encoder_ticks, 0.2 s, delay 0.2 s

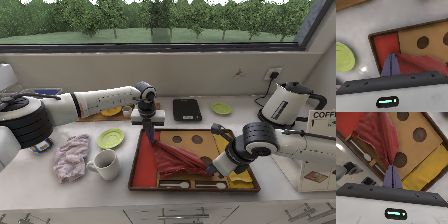R joints 68 59 -82 129 65 -76 36, 394 -182 48, 22 16 -96, 57 -82 -1, 2. L joints 87 10 -100 62 -88 78 -134, 558 50 41, 1 -1 -100, -10 -99 1, 2. Torso joints 403. Base. Head -3 39. Camera 156 -5 533, 78 -4 -63, -5 -100 0
2819,2716,1112,3512,2790,1189,2460,2,3034,2158,909,2749,1048,2937,526,2,403,0,0,2048,2013,2491

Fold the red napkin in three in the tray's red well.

2803,2693,1100,3525,2757,1182,2496,0,3030,2192,901,2808,1035,2926,556,0,403,0,0,2048,2013,2492
